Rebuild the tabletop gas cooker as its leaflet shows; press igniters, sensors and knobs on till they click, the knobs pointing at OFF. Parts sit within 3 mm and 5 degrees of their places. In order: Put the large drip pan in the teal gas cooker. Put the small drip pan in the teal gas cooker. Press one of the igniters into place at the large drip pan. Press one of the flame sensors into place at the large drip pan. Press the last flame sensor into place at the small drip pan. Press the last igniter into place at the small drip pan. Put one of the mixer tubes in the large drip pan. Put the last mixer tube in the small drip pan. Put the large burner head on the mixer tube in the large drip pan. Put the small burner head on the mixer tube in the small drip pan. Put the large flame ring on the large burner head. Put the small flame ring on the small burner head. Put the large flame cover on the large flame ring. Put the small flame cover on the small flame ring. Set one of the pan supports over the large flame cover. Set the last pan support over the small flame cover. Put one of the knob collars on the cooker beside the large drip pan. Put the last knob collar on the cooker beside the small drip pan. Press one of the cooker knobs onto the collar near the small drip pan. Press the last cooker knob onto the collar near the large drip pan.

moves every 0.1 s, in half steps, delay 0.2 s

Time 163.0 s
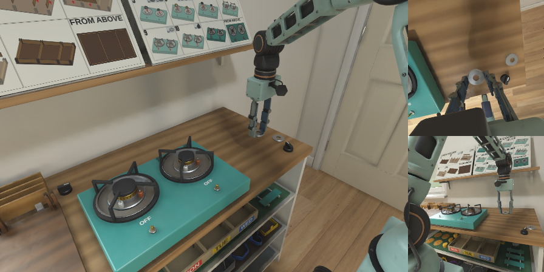C533 R545602422499600501576500564046e576496349

R433482416
R435482415
R432482414
R431482414
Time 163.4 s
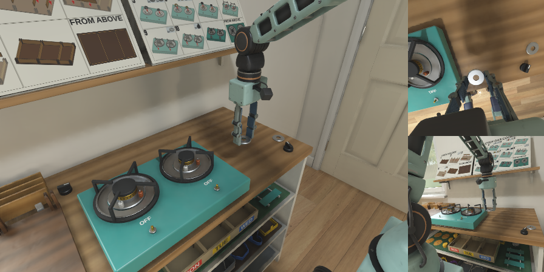C533 R530598403500600501577500564046e575491338

R427484417
R425486418
R427492417
R429500415
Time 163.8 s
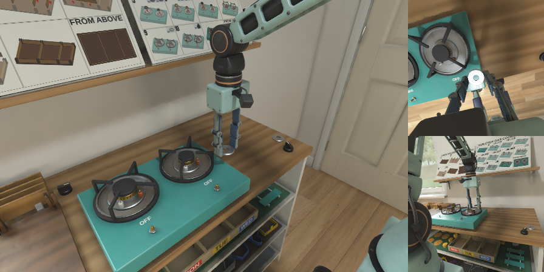C533 R514594384500600501577500564046e573488330

R431506414
R430512412
R429516409
R429518411
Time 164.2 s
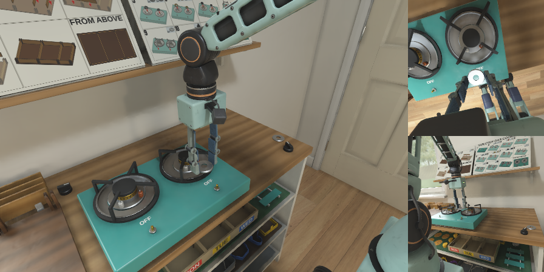C533 R499594365500600501577500564046e569489326

R431518416
R432520420
R435522421
R446524433
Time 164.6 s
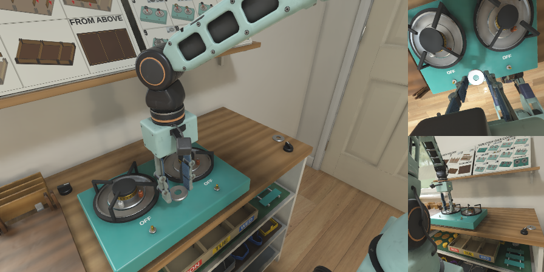C533 R481599344500600500577500564046e558492323

R460522451
R477518471
R490514488
R499508496
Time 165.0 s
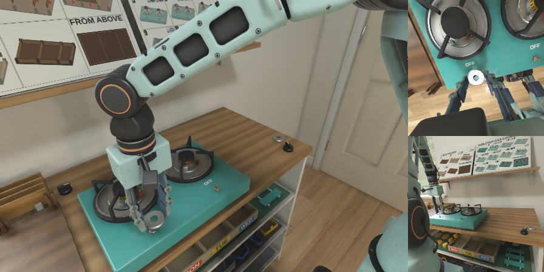C533 R473603333500600501576500564046e552495321

hold
hold
hold
hold
R500508500
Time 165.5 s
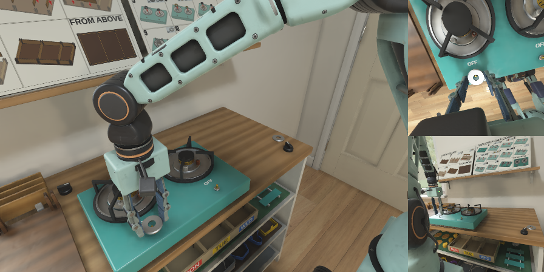C533 R472605332499600500576500564046e550496321

R500516500
R500518500
R500516500
R499516498
R498516499
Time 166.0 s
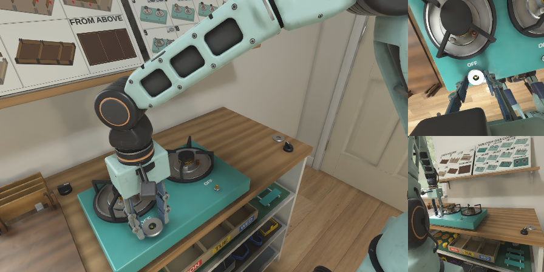C533 R472608332499600500576500564046e549497321

hold
hold
hold
R500502500
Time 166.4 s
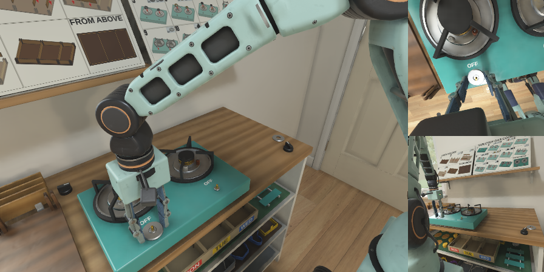C533 R472610332499600500576500565046e548498321

R501502498500500500514
R501502498500500500511
hold
hold
hold
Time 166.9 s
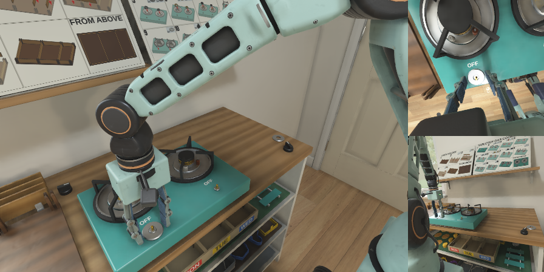C533 R472610331499600500576500565057e548498321

hold
R501484502
R507468508
R522458525
R538458545500500500505
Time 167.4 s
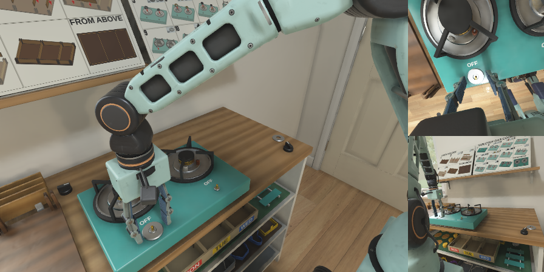C533 R473607332499600500576500564058e550496321

R554462561
R564468573
R570472579500500500497
R569478577
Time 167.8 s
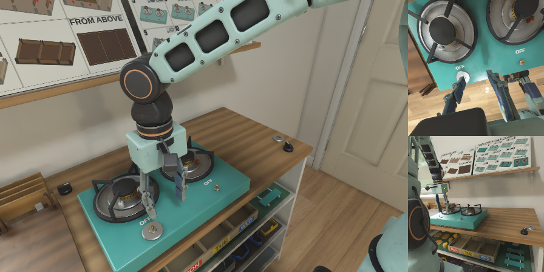C533 R482599343499600500576501565063e558492322

R569484577
R568488574
R567490576
R568494580
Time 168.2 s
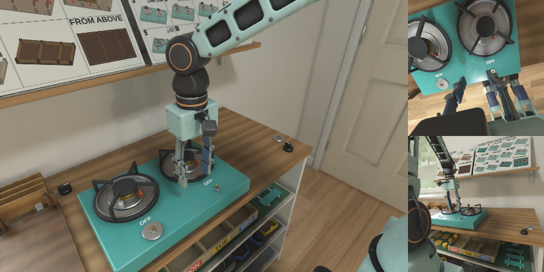C533 R497595360498600500576501565060e568488323

R568500580
R569504576
R574510578
R573516576
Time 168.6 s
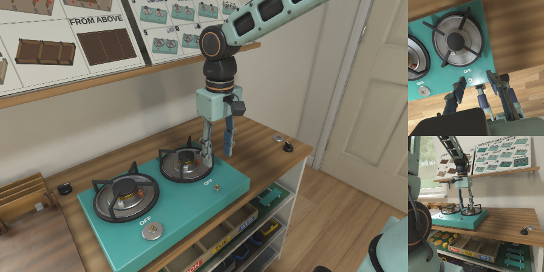C533 R514594379499600500576501565060e575487327

R571522577
R572524579
R572526579
R574530578
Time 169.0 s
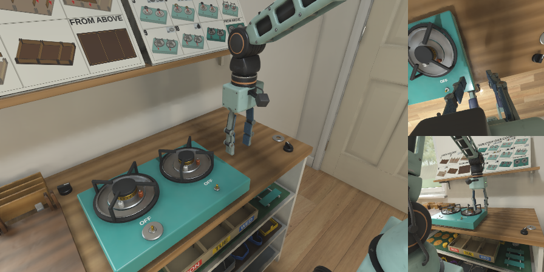C533 R528598394499600500576501565060e576488331

R569532577
R567534578
R570534579
R570534581
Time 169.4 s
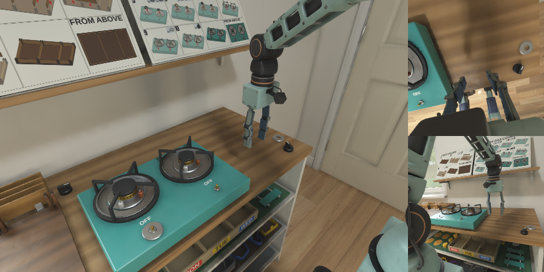C533 R544604412499600500576501565060e577491341

R568532580
R565530579
R565530579
R562528575
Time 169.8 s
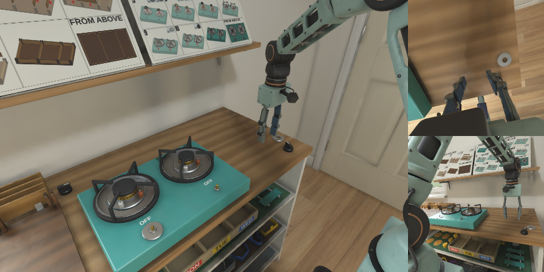C533 R561613432499600499576501565060e579500357

R554526563
R543526548
R522522525
R509518508
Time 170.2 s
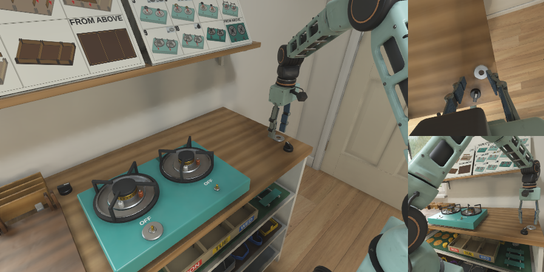C533 R572618445499600499576501565060e582507367

hold
hold
hold
hold
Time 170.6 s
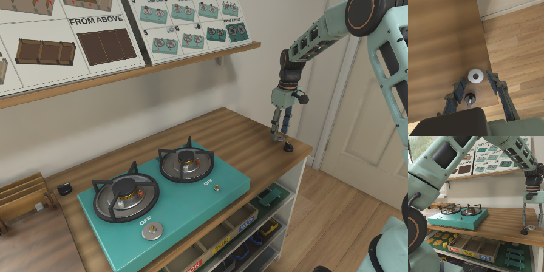C533 R574621447499600500576501565060e583509370

hold
R500508500
R500514500499500498500
R500516500
R500512500
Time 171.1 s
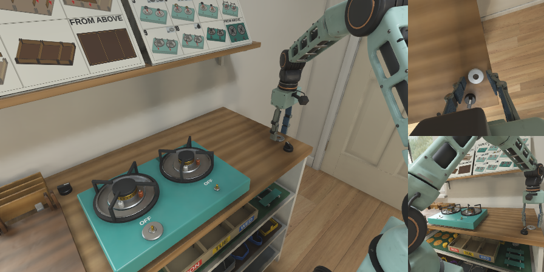C533 R574622447499600500576500565060e583509370

hold
R500502500500500500460
R499502498500500500460
R500504500500500500490
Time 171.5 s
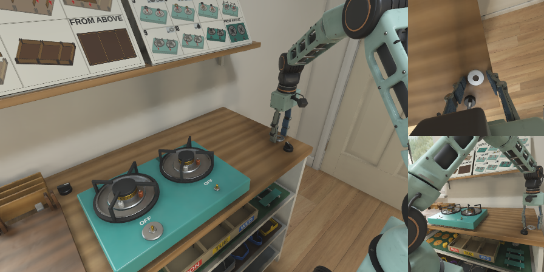C533 R574624447500600500576500565060e582511371

R500506500500500500460
R500506500500500500490
R500506500500500500490
R500506500500500500490
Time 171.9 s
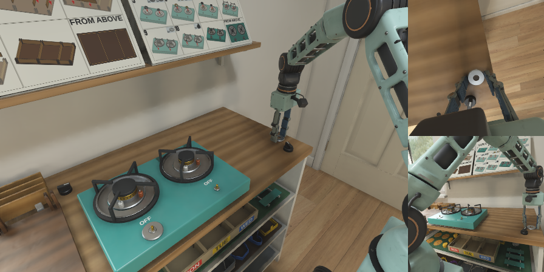C533 R574624446499600500576500565047e582510371

R500506500500500500490
R500506500500500500490
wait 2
R498486501
R496466499
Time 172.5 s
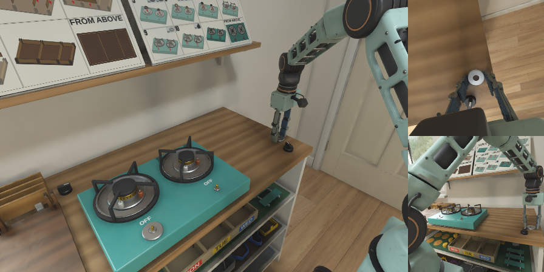C533 R574624446499600500576500565046e582510371

R490448488
R485446477
R489466483
hold
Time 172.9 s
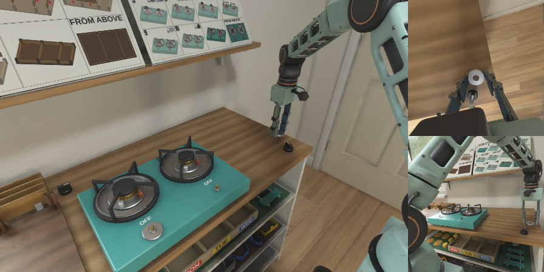C533 R572616445499600501576500565046e582507367

hold
hold
R493496490
R480494477
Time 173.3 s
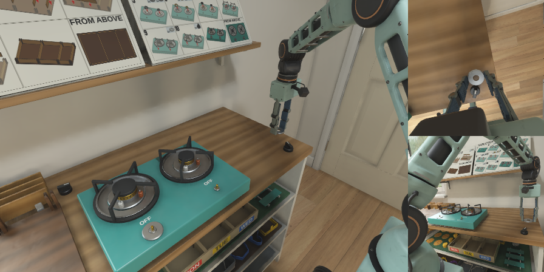C533 R571613443499600500576500565046e582505365

R462490455
R449488436
R442486424
R439486420
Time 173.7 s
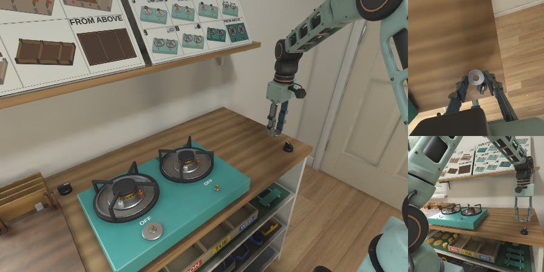C533 R565612436499600501576500565046e581502361

R439488420
R438488418
R437488416
R437488416
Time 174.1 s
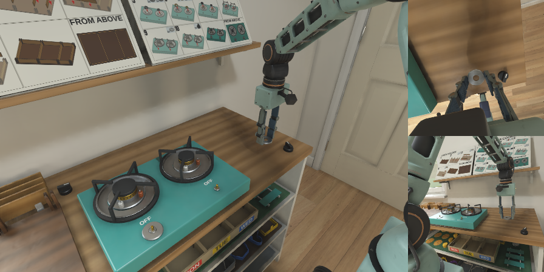C533 R552609419499600501576500565046e578495348

R435486417
R433484416
R433486416
R434490413
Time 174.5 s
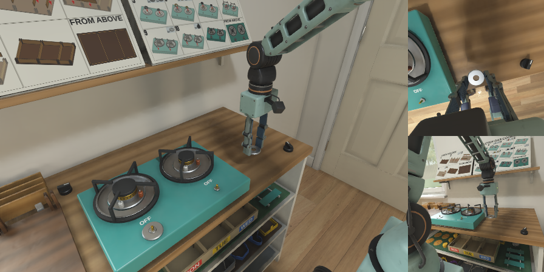C533 R538606400500600501576500565046e577490337

R437492416
R439494420
R437498421
R438502425
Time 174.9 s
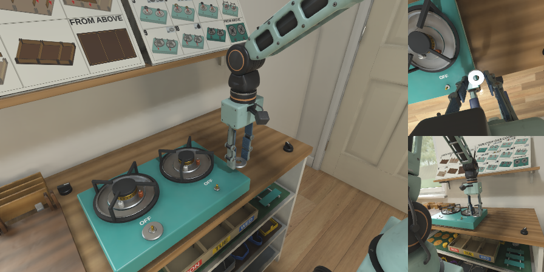C533 R524603381500600501576500565046e576487328

R448506436
R460508451
R477510473
R490510488
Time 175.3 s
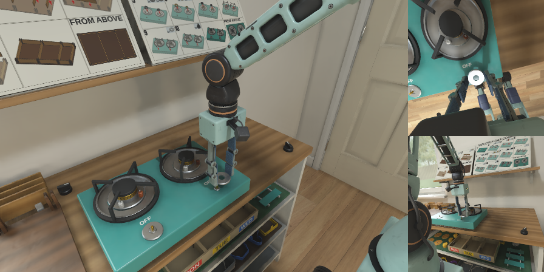C533 R511604366500600501576500565046e573487324

R497506497
hold
hold
hold
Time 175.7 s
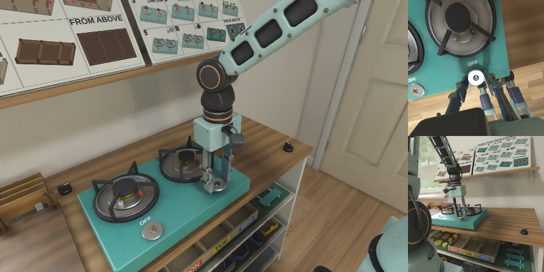C533 R509606363499600500576500565046e572488324

hold
R501506502
R501512502
R501514502
R500514500
R500516500
R499516498
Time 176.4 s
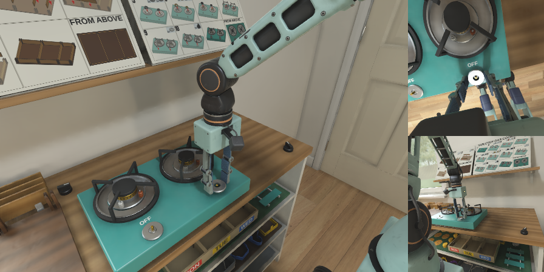C533 R509608364499600500576500565046e571488325

hold
hold
hold
R500504500500500500515
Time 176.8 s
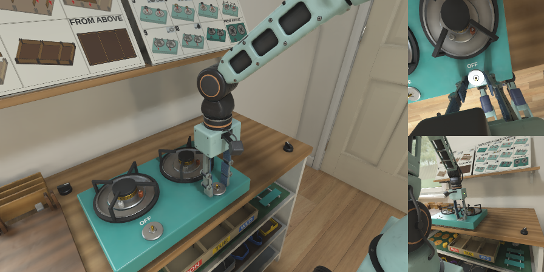C533 R509610364499600500576500565046e570488326

R500504500500500500511
hold
hold
hold
hold
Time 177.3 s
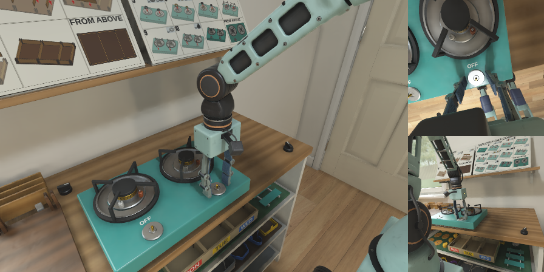C533 R509610364499600500576500565057e569489326

R500490500
R501476502
R509468510500502500500
R523470522500506500470
R546476543500510500500
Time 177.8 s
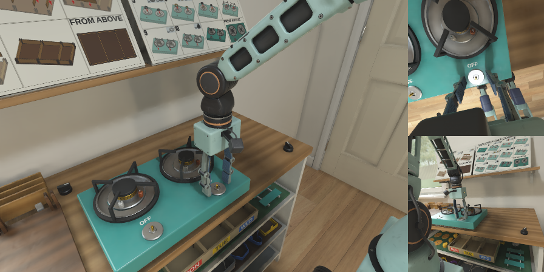C533 R509608364499600500576500565058e571488325

R566484562500512500500
R578494573500514500500
R580504572500516500500
R578510571500516500500
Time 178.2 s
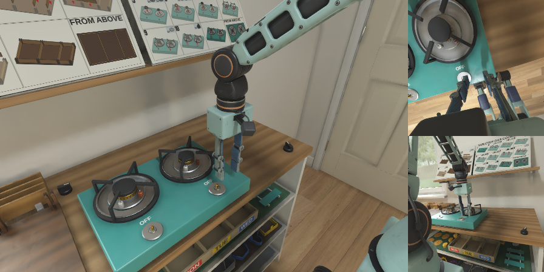C533 R519603373499600500580500559035e576486324

R580512572499516498500
R581516574501516498500
R581518574502516499500
R580520572500516500500
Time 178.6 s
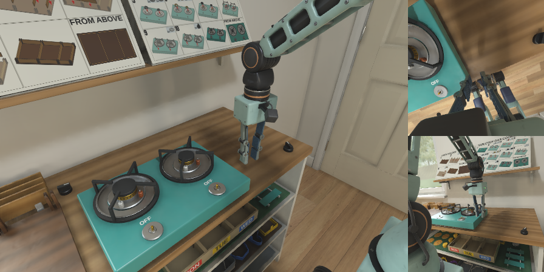C533 R536604389499600500587501549028e579487328

R580520572502516499500
R581520574501516498500
R578518573501516498500
R581520574502516499500
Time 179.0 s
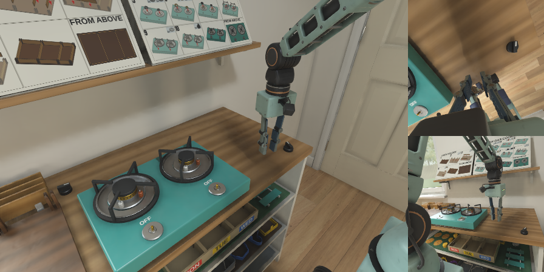C533 R554608405499600500592501538028e580489337

R580520572502516499500
R566520560500514500500
R547518546502510499500
R525514526502506499500
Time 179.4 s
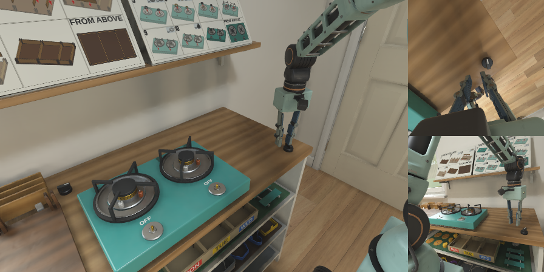C533 R571613421499600500596501527028e581494349

R509510510
hold
hold
R500500500
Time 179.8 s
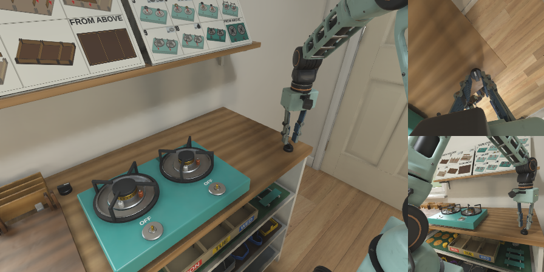C533 R578616428499600500598501522028e582497355

hold
hold
hold
R500510500500496500500
R499520498500494500500
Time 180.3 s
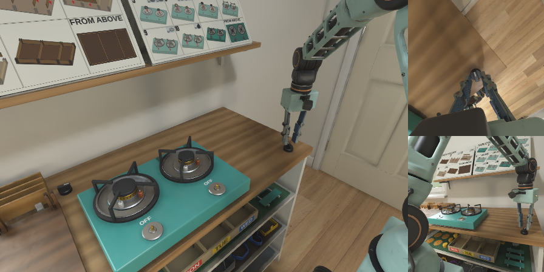C533 R578616428500600500598500522028e582497355

R499520498500496500500
R499514498
R500510500
R498506501500500500472
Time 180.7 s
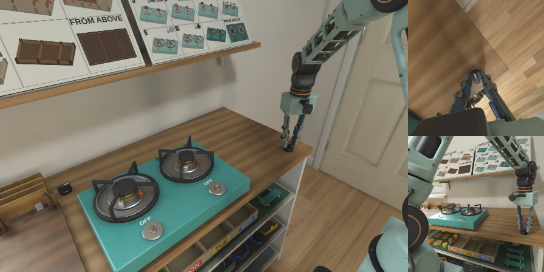C533 R578620427500600500597500525027e582498356

hold
hold
hold
hold
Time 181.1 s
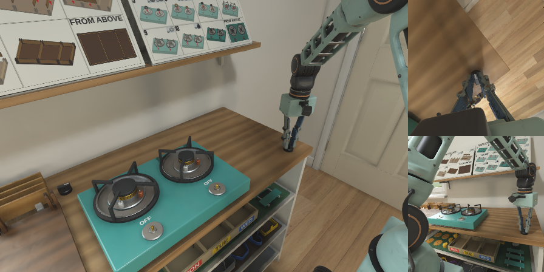C533 R578621427500600500597500525012e582499357

hold
hold
R502482499
R499462498
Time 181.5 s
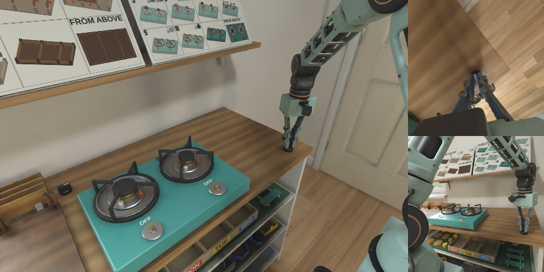C533 R578621427500600500597500525011e582499357

R488446489
R480446481
R485466486
hold
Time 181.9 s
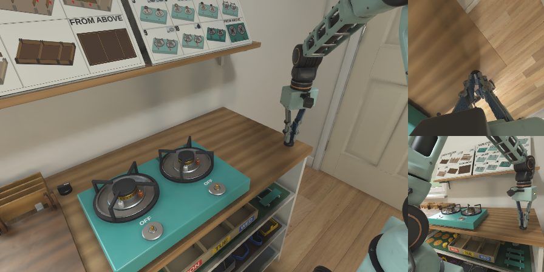C533 R576611425500600501597500525011e583495350

R501500502
R500500500
R498500499
R489498491500498500500
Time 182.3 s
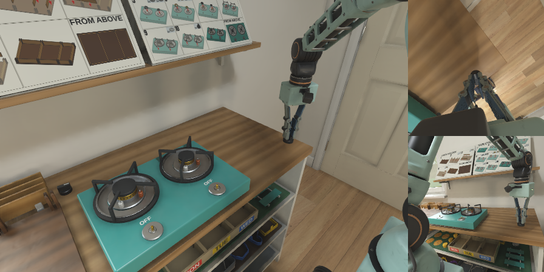C533 R575609425500600500597500525011e583494349

R477494478500494500500
R456492459500490500500
R440490445500488500500
R429490436500486500500
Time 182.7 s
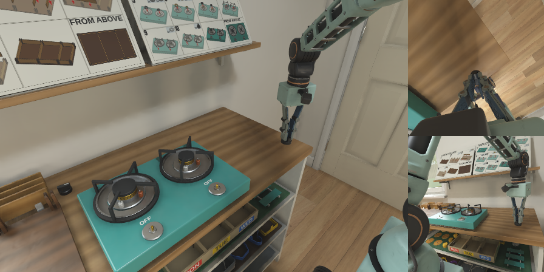C533 R571608421499600500596500527011e582493348

R426488433498484501500
R421486432498484501500
R419486432498486501500
R422486429498484501500
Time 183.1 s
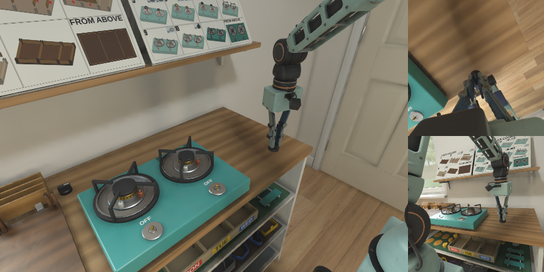C533 R556606407500600501592500538011e581489338

R425486431498484501500
R424486429498484501500
R424488429500484500500
R426488428500484500500
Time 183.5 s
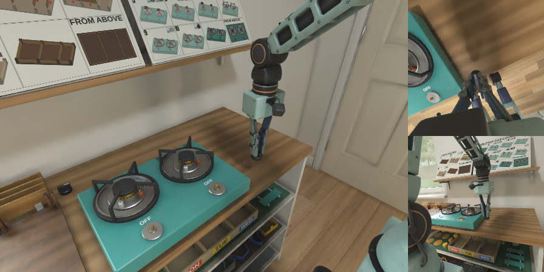C533 R536603390500600500587500550011e579487328

R426488428498486501500
R425490431498486501500
R426494434498486501500
R438500446499486502500
